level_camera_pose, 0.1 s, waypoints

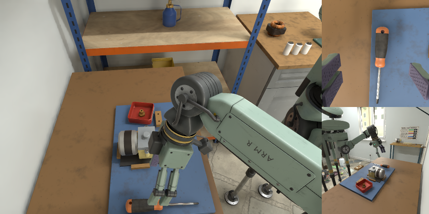R -11 470 206, -29 93 -22, -13 19 97, 92. Camera 632, 0 73 69, 100 0 0
R497617302471593478487519597092

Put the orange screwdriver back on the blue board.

R497617301468592478488519597119
